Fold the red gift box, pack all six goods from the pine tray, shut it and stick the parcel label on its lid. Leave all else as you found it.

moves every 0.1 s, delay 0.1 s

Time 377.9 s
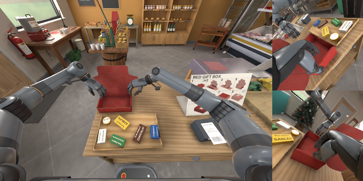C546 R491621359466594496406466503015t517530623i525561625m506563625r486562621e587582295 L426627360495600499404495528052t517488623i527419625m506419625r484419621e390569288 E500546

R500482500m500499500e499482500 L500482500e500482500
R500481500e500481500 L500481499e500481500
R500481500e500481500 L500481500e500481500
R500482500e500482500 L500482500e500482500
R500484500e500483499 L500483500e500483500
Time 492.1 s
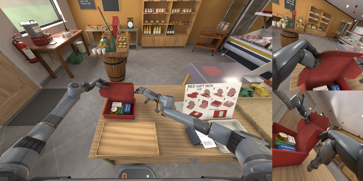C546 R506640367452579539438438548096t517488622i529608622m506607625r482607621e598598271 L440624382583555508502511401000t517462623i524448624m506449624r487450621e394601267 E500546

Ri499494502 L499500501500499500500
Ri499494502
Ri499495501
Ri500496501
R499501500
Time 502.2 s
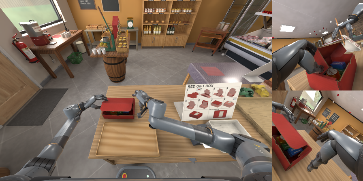C546 R498627346485593533464464586096t517488622i529606623m506607625r482607621e596601270 L435645354578558522459574447047t516485623i527420625m506423624r485428621e404615253 E500546

R468484504498512499500
R467489504498511498500
R464496503498511498500
R462501503498510499500
R462503502498509499500
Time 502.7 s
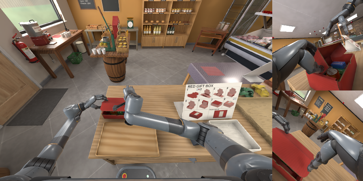C546 R477620349495595531486469594096t517488622i529606623m506607625r482607621e565606285 L435645354578558522459574447047t516485623i527420625m506423624r485428621e404615253 E500546

R466506502499507499500e459497510
R470509502500505500500e467496507
R478510501500503500500e478498503
R486509500
R494506500
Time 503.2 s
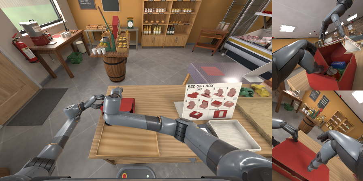C546 R462624350500596529496471596096t517488622i529606623m506607625r482607621e550605288 L435645354578558522459574447047t516485623i527420625m506423624r485428621e405615253 E500546

hold
hold
hold
hold
R500503500
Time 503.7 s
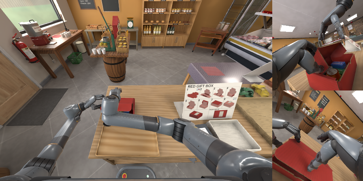C546 R461626350499596529495471595096t517488622i529606623m506607625r482607621e549605288 L435645354578558522459574447047t516485623i527420625m506423624r485428621e404615253 E500546

R500506499
R501508499
R501510500
R501510501
R500509501
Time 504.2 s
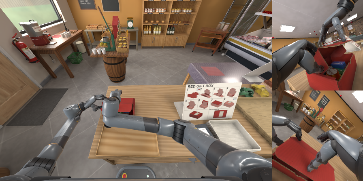C546 R461629350499596529496471596096t517487622i529606623m506607625r482607621e549606287 L435645354578558522459574447047t516486624i526421625m506423624r485428621e404615253 E500546

R501508501t499500500
R501506500
R501504500
Li500499500m500498500r499493500
hold
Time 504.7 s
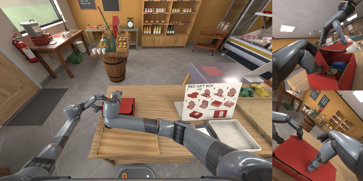C546 R461632350499596529496471596096t517486622i529606623m506607625r482607621e549607287 L435645354578558522459574447047t516486624i526423625m506423624r485428621e405615253 E500546

Rt499501500 Lt501499500i500498500
L499499501
L493495502499501502500r500499500
Rt499502501 L487491504498501504500
L483488507497501506500
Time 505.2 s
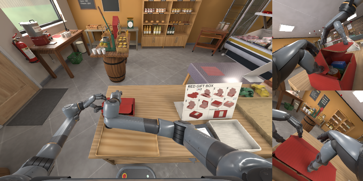C546 R461632350499596529496471596096t517486621i529606623m506607625r482607621e549607287 L433643355577560520457573446049t517486624i526421625m506421624r485421621e403614254 E500546

L482489509496501509500
L488496511495502511500
L495503512494503512500
L499504508496502508500
Rt499502500 L500501503499500503500
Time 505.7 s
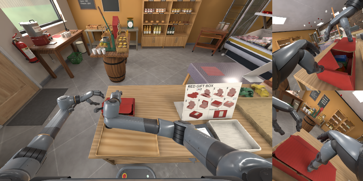C546 R461632350499596529496471596096t517487622i529606623m506607625r482607621e549607287 L426641360566575512443559443048t517486624i526421625m506421624r484420621e396607260 E500546

hold
hold
Rt499503501
hold
L500502503498501504500t500506500i501494500m500494500r500494500
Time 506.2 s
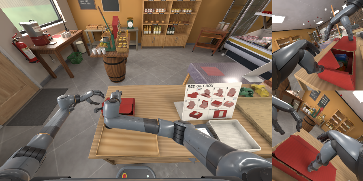C546 R461632350499596529496471596096t517487622i529606623m506607625r482607621e549607287 L426642360565575512443558442048t517486624i526421625m506421624r484420621e396606260 E500546

L500504508495502510500t500511500i501489500m500488500r499489500
Rt500503501 L500505513494503513500t500516500i501485500m500484500r499485500
Rt500504500 L500506514494503514500t500518500i502483500m500483500r499486500
L504506516493503515500t500517498i501486499m500483500r498483500
L509507518493502515500i501492499
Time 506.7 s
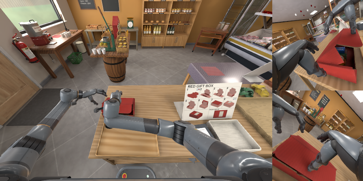C546 R461632350499596529496471596096t516488622i529606623m506607625r482607621e549607287 L426645365548588501430539440087t517505624i528401625m506402624r483403621e394601268 E500546

Rt500504501 L513507520493502515500i501495499
Rt501503501 L516507521493503515500
L517508521494503514500
L516511520495502514500
Rt501502500 L514515514496502511500
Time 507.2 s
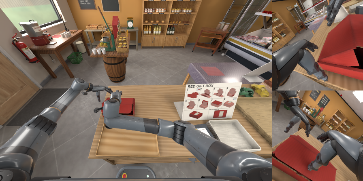C546 R461632350499596529495471596096t517490622i529606623m506607625r482607621e549607287 L433650376522597487420510441096t517513622i529394623m506393624r482393621e400592284 E500546

L510521506497502507500
L505522499498501504500
L501517495500500502500
L500511495
L499505497
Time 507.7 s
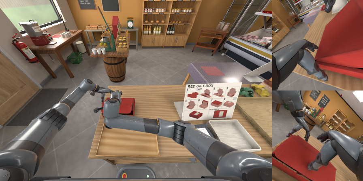C546 R461632350499596529495471596096t517490622i529606623m506607625r482607621e549607287 L436660377512598483418500443096t517513622i529394623m506393624r482393621e408591291 E500546

hold
L500500500
hold
hold
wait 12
R500503502
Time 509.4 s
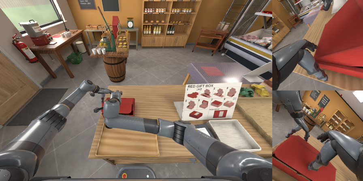C546 R461632350499596529495471596096t517491622i529606623m506607625r482607621e549607287 L436660377512598483418500443096t517513622i529394623m506393624r482393621e408591290 E500546

R500505503
R500508504
R500509505
R500509506
R501508507
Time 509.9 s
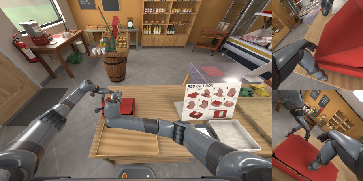C546 R461635351499596529495471596096t517490621i529606623m506607625r482607621e549607287 L436660377512598483418500443096t517513622i529394623m506393624r482393621e408591291 E500546

R501507508
R501507509
R501506508
R501504506
hold
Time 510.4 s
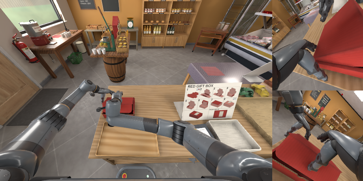C546 R461639355499596528495472596096t518489621i529606623m506607625r482607621e549607287 L436660377512598483418500442096t517513622i529393623m506393624r482393621e408591291 E500546

R500502502t500503501
hold
Li500502501
hold
Rt500504501
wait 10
Rt499503501
hold
hold
Rt500505501
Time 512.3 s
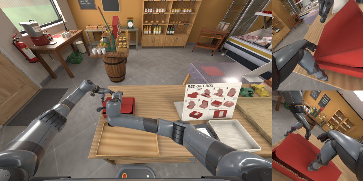C546 R461639355499596529496471596096t517487621i529606623m506607625r482607621e549607287 L436660377512598483418500442096t517513622i529394623m506393624r482393621e408591290 E500546

Rt500505501
hold
R501500502
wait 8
Li500502501
hold
R500501502
R500503503
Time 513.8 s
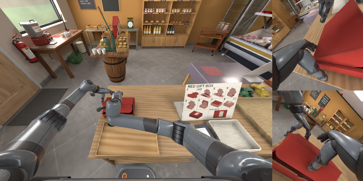C546 R461639355499596529496471596096t517489622i529606623m506607625r482607621e549607287 L436660377512598483418500442096t517513622i529394624m506393624r482393621e408591290 E500546

R500506503
R500509503e501499501
R501511502e501499501
R501511502 Li500501500
R500512501
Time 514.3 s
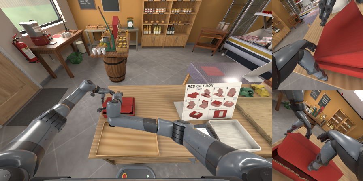C546 R461642355499596529495471596096t517489622i529606623m506607625r482607621e549607287 L436660377512598483419500442096t517513622i529394624m506393624r482393621e408591291 E500546

R500512500
R501511500
R501510500
R501509500
R501507501 Li500499500
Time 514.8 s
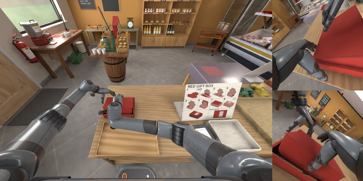C546 R461648355499596529495471596096t517489622i529606623m506607625r482607621e549608285 L436660377512598483418500442096t517513622i529395623m506393624r482393621e408591290 E500546

R501505501
hold
hold
Li500502500
hold
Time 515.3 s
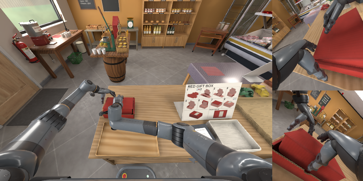C546 R461650354499596529496471596096t517489622i529606623m506607625r482607621e548609285 L436660377512598483418500442096t517513622i529393623m506393624r482393621e408591290 E500546

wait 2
Li500503501
Li500505502
Li499506502
Li499506502
Li499507502
Li499507502
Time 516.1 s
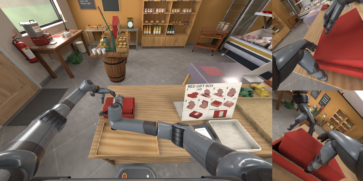C546 R461650354499596529496471596096t518489622i529606623m506607625r482607621e548609285 L436660377512598483418500442096t517513622i529397624m506393624r482393621e408591290 E500546

Li499507502
Li499507501
Li499506501
R500500501 Li499506501
R500499497
R500498493 Li499506502
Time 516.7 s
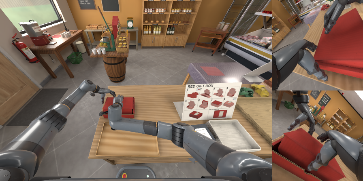C546 R461650354499596529496471596096t517489622i529606623m506607625r482607621e549609284 L436660377512598483419500442096t517513622i528401625m506393624r482393621e408591290 E500546

R500497489 Li499507502
R499497487 Li499508502
R499497486t499500500
R500498486t500496500 Li500501500
R500498485e503502498
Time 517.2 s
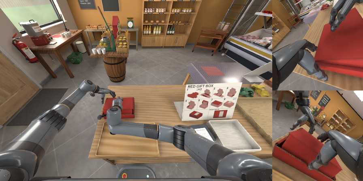C546 R461648348499596529495471595096t517491622i529606623m506607625r482607621e550610282 L436660377512598483418500442096t517513622i528407627m506393624r482393621e408591290 E500546

R499499485 Li500499499
R499501486t500499500 Li500498499
R499503487 Li500499500
R499506490 Li500498500
R499510492 Li501492498
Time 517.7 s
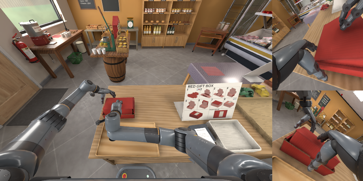C546 R461649340499596530495470595096t517487622i529606623m506607625r482607621e551612280 L436660377512598483418500442096t517513622i528405626m506393624r482393621e408591290 E500546

R500512494 Li501490498
R500514496 Li501491498
R500516498
R500514498i500498501m500497501
R501511499
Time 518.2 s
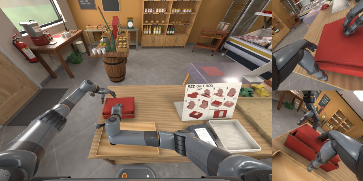C546 R460656338499595530496470595096t517487622i529607623m506609624r482607621e550614278 L436660377512598483418500443096t517513622i529394623m506393624r482393621e408591290 E500546

R500508500i500498501
Rm500497501
R500503500m500497501
hold
hold
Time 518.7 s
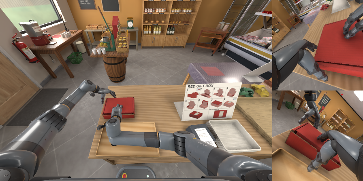C546 R460658338499595530496470595096t517487622i529606624m506608625r482607621e550614277 L436660377512598483418500443096t517513622i529394623m506393624r482393621e408591290 E500546

Rm500497500
Rm500496500
hold
Rm500496501
hold
hold
R501501500
hold
Ri500501500m500496501
hold
hold
hold
hold
hold
hold
hold
Rm500495501
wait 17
R500502500
R500503500
R500504500
R500504500
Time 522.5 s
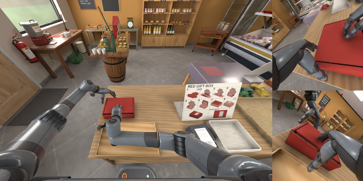C546 R460658338499595530495470595096t517487622i529606623m506607625r482607621e550614277 L436660377512598483418500443096t517513622i529394623m506393624r482393621e408591290 E500546

R500503500m500496501
hold
hold
hold
hold
hold
Rm500497501
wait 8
Rm500497500
Rm500498500
hold
hold
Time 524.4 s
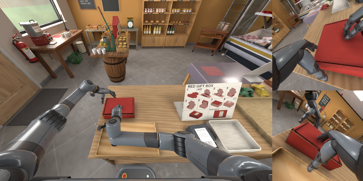C546 R460659338499595530496470595096t517487622i529606623m506607625r482607621e550614277 L436660377512598483418500443096t517513622i529394623m506393624r482393621e408591290 E500546

hold
hold
Rm500498501
hold
hold
hold
hold
hold
hold
hold
hold
hold
hold
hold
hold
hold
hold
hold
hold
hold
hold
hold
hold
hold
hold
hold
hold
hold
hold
Rm500499500
hold
hold
hold
hold
hold
hold
hold
Rm500498501
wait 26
Rm500499500
hold
hold
hold
hold
hold
hold
hold
Rm500498501
hold
hold
hold
hold
R500500500e501497503
R500492499
R502484496499500500500
R508484488497500500500m500501500
R515488480495500500500
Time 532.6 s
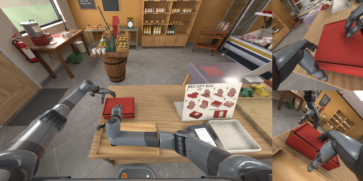C546 R461656336499596529495471595096t517487622i529606623m506606625r482607621e551614278 L436661376512598483418500443096t517513622i529394623m506393624r482393621e408591290 E500546

R520491476494501500500m500501499
R522494475494501499500e520504491
R522497475494501499500e521503491
R521501476494500499500
R521507477494500499500
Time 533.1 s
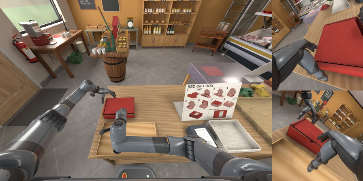C546 R471651324500598519497481598096t517487622i529606623m506607624r482607621e562616273 L436660377512598483418500443096t517513622i529394623m506393624r482393621e408591290 E500546

R521511478494501500500
R521512478494501500500
R521513478494500499500
R520514479494500499500
R517516483494501500500e516499490
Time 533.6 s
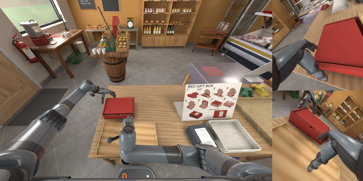C546 R483657311500600508497492600096t517487622i529606623m506607624r482607621e573618264 L436660377512598483418500443096t517513622i529394623m506393624r482393621e408591290 E500546

R510521493493501500500
R504525502493500499500
R500521506
R499515506498500500500
R500508503
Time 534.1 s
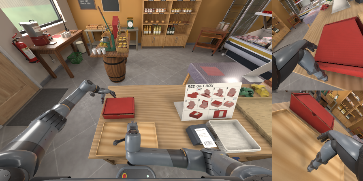C546 R488669308501600497498503600096t517487622i529606623m506607624r482607621e576618261 L436660376512598483418500443096t517513622i529394623m506393624r482393621e408591290 E500546

hold
hold
hold
hold
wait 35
R500500502
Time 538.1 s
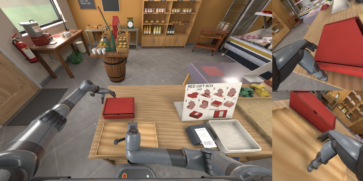C546 R488670308501600496498504600096t517487622i529606623m506607624r482607621e576618261 L436660377512598483418500443096t517513622i529394623m506393624r482393621e408591290 E500546

R500500505
R500500508
R501500509
R501500509
R501500509
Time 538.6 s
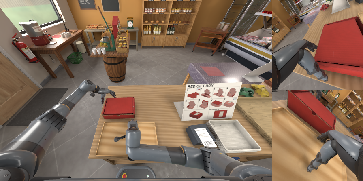C546 R488670312501600496498504600096t517487622i529606623m506606624r482607621e576618262 L436660377512598483418500443096t517513622i529394623m506393624r482393621e408591290 E500546

R501500509m500501500
R501500508m500502500
R500500507e500497506
R500500505
R500500503m500502500
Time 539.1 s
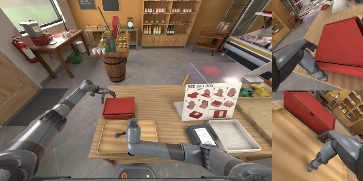C546 R488670316501600496498504600096t517487622i529606623m506606625r482607621e575617265 L436660377512598483418500443096t517513622i529394623m506393624r482393621e408591290 E500546

hold
hold
hold
Rm500502500
hold
hold
hold
hold
Rm500502499
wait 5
Rm500503500
hold
hold
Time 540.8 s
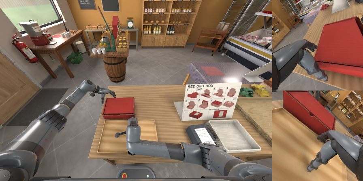C546 R488670316501600496498504600096t517487622i529606623m506608625r482607621e575617265 L436660377512598483418500443096t517513622i529394623m506393624r482393621e408591290 E500546

hold
Rm500501499
hold
hold
hold
Rm500501500
hold
hold
hold
hold
Rm500500501
Rm500500501
hold
Rm500500499
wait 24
R500491492
R501482486501499500500
R503481489504494501500
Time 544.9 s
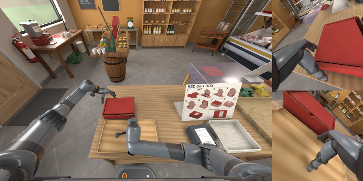C546 R488669315501600496498504600096t517487622i529606623m506607624r482607621e576617264 L436660376512598483418500443096t517513622i529394623m506393624r482393621e408591290 E500546

R504483496507489502500
R505484500508487502500
R505485501509486502500
R505486501509486502500e524484504
R505485500509486502500
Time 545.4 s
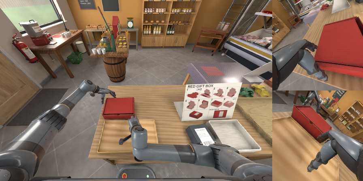C546 R490659313497600509478490597096t517487622i529606623m506607624r482607621e586612264 L436660376512598483418500443096t517513622i529394623m506393624r482393621e408591290 E500546

R506484500509486503500
R507485501508486503500
R508488503509488505500
R509490505510489507500
R510491506510490508500
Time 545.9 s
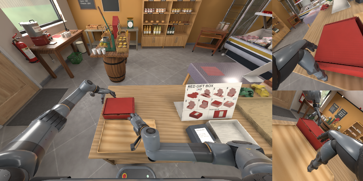C546 R493651314487596525455472585096t517487622i529606623m506608624r482607621e599603263 L436660377512598483418500443096t517513622i529394623m506393624r482393621e408591290 E500546

R510491506509490508500
R509491505509489509500
R509490506510489509500e514491481
R509490506511490509500e510498475
R505489504510489509500e500513462
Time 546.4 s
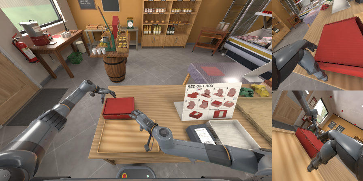C546 R497645318467587538445450567096t517487622i529606623m506608624r482607621e609595255 L436660377512598483418500443096t517513622i529394623m506393624r482393621e408591290 E500546

R497490502507489508500e478539438
R505496503505494504500e455551419
R514500504504497502500e451540429
R515500501505497503500e454525447
R522493494507500507500e456512445
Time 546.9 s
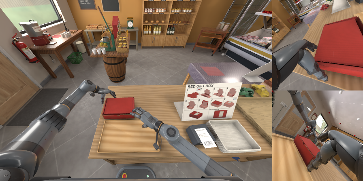C546 R500641320452577542442436551096t517487622i529606623m506608624r482607621e595612223 L436660377512598483418500443096t517513622i529394623m506393624r482393621e408591290 E500546

R534490485509504509500
R541489479510505510500
R542488478510505510500
R540488479509505510500
R540490480509506510500
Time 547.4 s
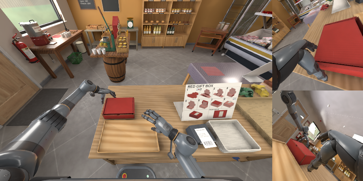C546 R521634311443558558458419540096t517487622i529606623m506608624r482607621e571610190 L436660377512598483418500443096t517513622i529394623m506393624r482393621e408591291 E500546

R540490480509505510500e477489478
R540489479509505509500e482490483
R538493478508506507500e486490484
R536499477506508506500e489489485
R536503476503509504500e492486484
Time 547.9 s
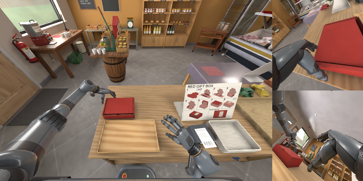C546 R541629300442540571474408530096t517487622i529606623m506608624r482607621e562605181 L436660377512598483418500443096t517513622i529394623m506393624r482393621e408591290 E500546

R535506475502510502500e493485485
R534508475502510502500e499484486
R535508475501510502500e500486489
R536508475501510501500
R536509475502511501500e496491493
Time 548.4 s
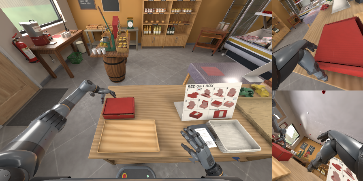C546 R564632284457534584484406530096t517487622i529606623m506608624r482607621e558596172 L436660377512598483418500443096t517513622i529394623m506393624r482393621e408591290 E500546

R536510475502511501500e503491494
R537512477501510501500e504495497
R538517486500510501500e504505504
R538521494499510501500
R538523498498509501500
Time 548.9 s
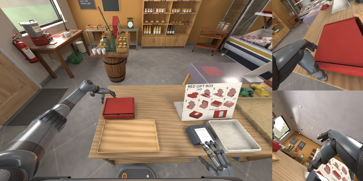C546 R586640272475531592491405530096t517487622i529606623m506608624r482607621e560595172 L436660377512598483418500443096t517513622i529394623m506393624r482393621e408591290 E500546

R538522498498509500500
R536521496498509499500e503516514
R532520495498508500500
R524517498499505500500 L500500500
R517514502
